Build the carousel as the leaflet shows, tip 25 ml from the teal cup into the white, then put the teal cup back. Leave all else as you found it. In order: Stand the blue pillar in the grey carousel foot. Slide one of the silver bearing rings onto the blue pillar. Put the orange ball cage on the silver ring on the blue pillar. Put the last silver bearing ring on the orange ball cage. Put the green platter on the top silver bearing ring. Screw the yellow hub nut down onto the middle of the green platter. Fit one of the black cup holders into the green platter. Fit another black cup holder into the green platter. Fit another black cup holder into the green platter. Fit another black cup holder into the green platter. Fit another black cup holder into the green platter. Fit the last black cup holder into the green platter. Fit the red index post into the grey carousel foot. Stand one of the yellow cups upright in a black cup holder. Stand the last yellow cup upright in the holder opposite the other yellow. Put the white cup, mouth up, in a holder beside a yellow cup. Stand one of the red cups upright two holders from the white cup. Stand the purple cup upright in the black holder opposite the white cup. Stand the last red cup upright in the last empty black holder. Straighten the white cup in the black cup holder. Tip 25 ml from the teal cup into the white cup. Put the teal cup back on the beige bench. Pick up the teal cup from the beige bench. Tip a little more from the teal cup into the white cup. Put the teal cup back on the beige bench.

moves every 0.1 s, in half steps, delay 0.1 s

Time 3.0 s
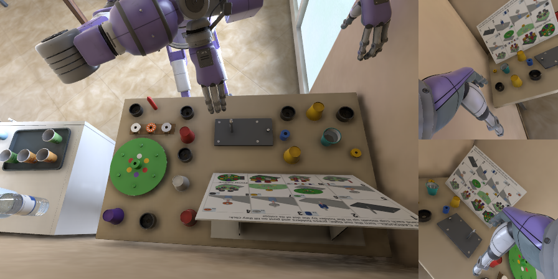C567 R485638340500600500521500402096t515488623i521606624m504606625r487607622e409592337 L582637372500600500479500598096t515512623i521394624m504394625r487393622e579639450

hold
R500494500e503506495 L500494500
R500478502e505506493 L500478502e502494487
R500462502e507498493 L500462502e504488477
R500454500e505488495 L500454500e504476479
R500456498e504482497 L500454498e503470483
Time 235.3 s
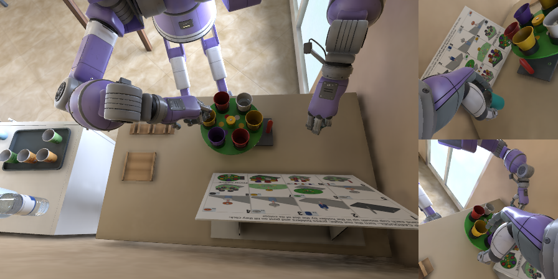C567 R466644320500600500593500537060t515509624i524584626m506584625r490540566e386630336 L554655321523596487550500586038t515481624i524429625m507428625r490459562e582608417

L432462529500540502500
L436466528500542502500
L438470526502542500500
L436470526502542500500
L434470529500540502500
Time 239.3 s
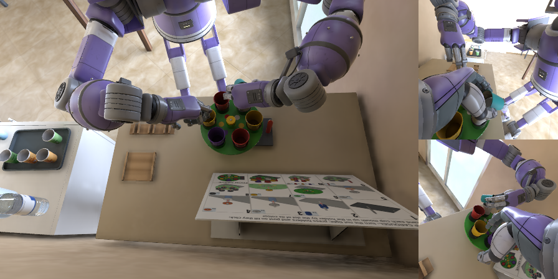C567 R466644320500600500593500537060t515509624i524584626m506584625r490540566e386630336 L503646346489575565598498518037t514481625i524430625m507428625r490459562e566606381

L500502498511500502500
L500502498509500502500
L500500498509500502500
L500500498509500502500
L502502498510500500500
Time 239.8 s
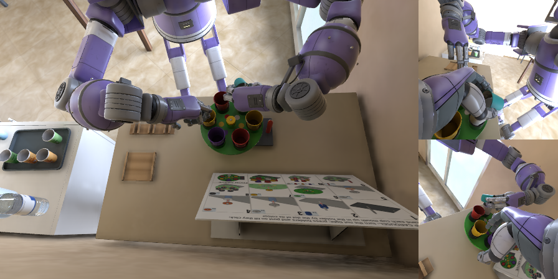C567 R466644320500600500593500537060t515509624i524584626m506584625r490540566e386630336 L503646345487569571598499518037t514481625i524430625m507428625r490459562e564608379

L502502498510500500500
L500500498509500502500
hold
hold
hold
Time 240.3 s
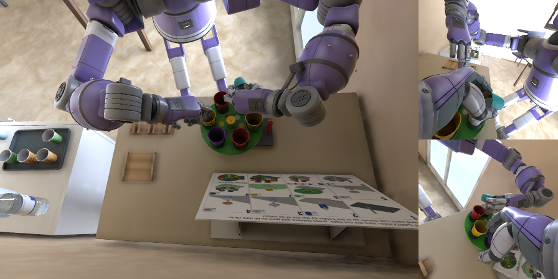C567 R466644320500600500593500537060t515509624i524584626m506584625r490540566e386630336 L503645345487565575598499518037t514481625i524430625m507428625r490459562e563609377

hold
Lt501497499
hold
hold
hold
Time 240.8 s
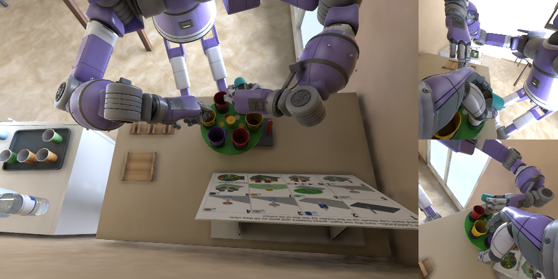C567 R466644320500600500593500537060t515509624i524584626m506584625r490540566e386630336 L503645345487565575598499518037t515481624i524429625m507428625r490459562e563609377

hold
hold
hold
hold
hold
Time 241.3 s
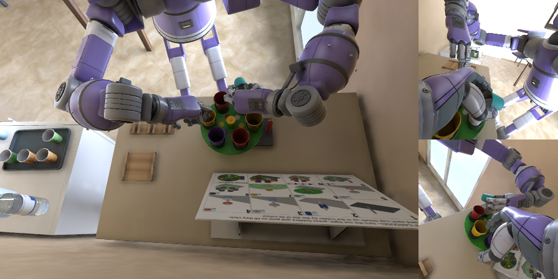C567 R466644320500600500593500537060t515509624i524584626m506584625r490540566e386630336 L503645345487565575598499518037t515481624i524429625m507428625r490459562e563609377

hold
hold
hold
hold
L499500504487500496500
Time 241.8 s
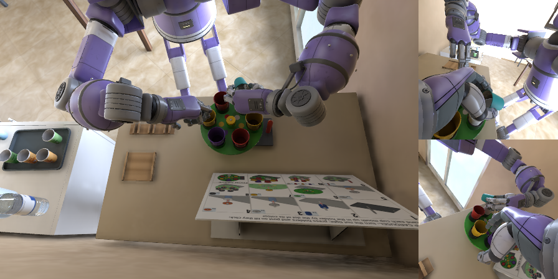C567 R466644320500600500593500537060t515509624i524584626m506584625r490540566e386630336 L503645345487565575598499518037t515481624i524429625m507428625r490459562e563609377

L499498506472500493500
L500496508466500492500
L500494508464500495500
L499492506464500495500
L499490504466500492500
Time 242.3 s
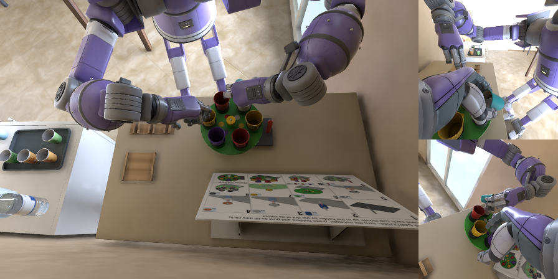C567 R466644320500600500593500537060t515509624i524584626m506584625r490540566e386630336 L503645346491584553598498519037t515481624i524429625m507428625r490459562e568604385

L498488502466500492500
L499488504466500494500
L499488504466500494500
L499488504466500492500
L500490502466500492500e517496534
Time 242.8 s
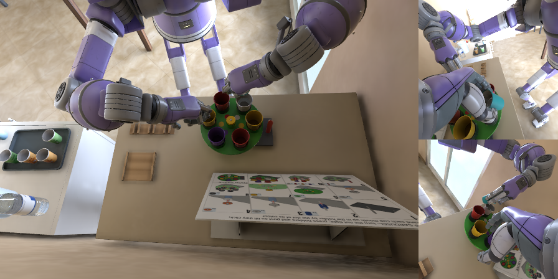C567 R466644320500600500593500537060t515509624i524584626m506584625r490540566e386630336 L502643346497596528598498519037t515481624i524429625m507428625r490459562e572600392

L500492502464500495500e517500535
L500494500466500494500e514498532
L500494498468500492500
L501494496466500492500
L503496495466500494500
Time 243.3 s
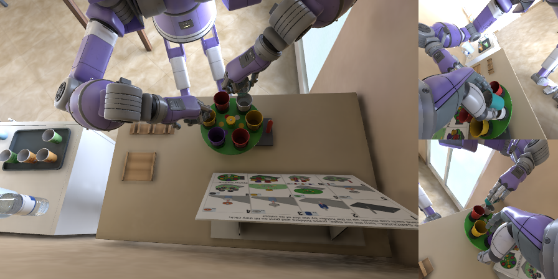C567 R466644320500600500593500537060t515509624i524584626m506584625r490540566e386630336 L503641344504600496598497520037t515481624i524429625m507428625r490459562e576599400

L503496493466500494500
L502494491468500494500
L512484490479496496500
L528478487491492498500t499497500m500503499
L551486478500486498500
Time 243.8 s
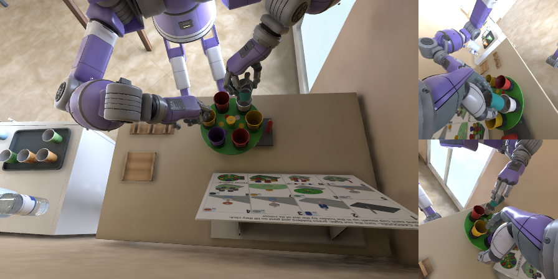C567 R465644320500600500593500537060t515509624i524584626m506584625r490540566e386630336 L505638341509595471597498523037t515481624i524429625m507428625r490459562e578599408

L570500470500480500500
L579514467500472500500e511524526
L581520464500466500500
L583524464500460500500
L579526465500458500500
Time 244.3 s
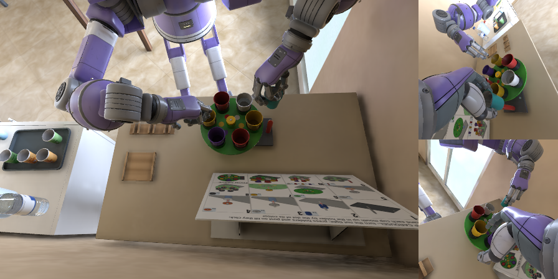C567 R466644320500600500593500537060t515509624i524584626m506584625r490540566e386630336 L527641332516595475587498549037t515481624i524430625m507428625r490459562e581603415

L575530465500454498500
L573532468500452498500
L573532468498452500500
L573532466498454500500
L575536465500458498500
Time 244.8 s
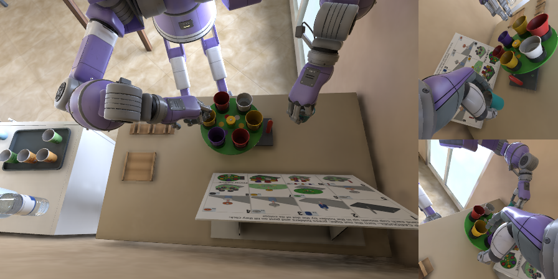C567 R466644320500600500593500537060t515509624i524584626m506584625r490540566e386630336 L546649324524596483562498579037t515481624i524430625m507428625r490459562e581605417

L573540466500462498500
L571546468500468498500e499514484
L568550471500474500500e499516482
L550552476498480500500e499514486
L535552483498486498500e497510484
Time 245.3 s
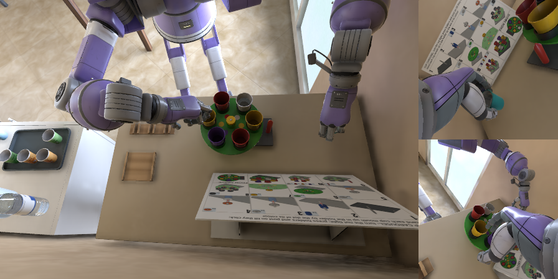C567 R466644320500600500593500537060t515509624i524584626m506584625r490540566e386630336 L566662316528596492534498594037t515481624i524430625m507428625r490459562e581608413

L517542493500492498500e500510490
L506528497e499508496
L500526500e500506498
L498526500e500506498
L498524500e500508498
